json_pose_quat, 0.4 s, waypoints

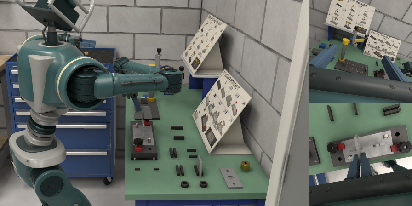R 388 -37 154, 30 -19 -93, -51 -86 1, 5. L 386 400 358, 87 -48 -12, -47 -88 8, 110. Base. Camera -418 -1258 750, 55 75 -36, 82 -58 4
{"right": {"position": [0.388, -0.037, 0.154], "rotation": [0.051, 0.948, -0.262, 0.174], "gripper": 0.005}, "left": {"position": [0.386, 0.400, 0.358], "rotation": [0.191, 0.733, -0.157, 0.634], "gripper": 0.110}, "base": [0.000, 0.000, 0.000]}

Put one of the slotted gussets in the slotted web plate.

{"right": {"position": [0.388, -0.037, 0.148], "rotation": [0.046, 0.946, -0.267, 0.176], "gripper": 0.000}, "left": {"position": [0.386, 0.400, 0.357]}, "base": [0.000, 0.001, 0.000]}
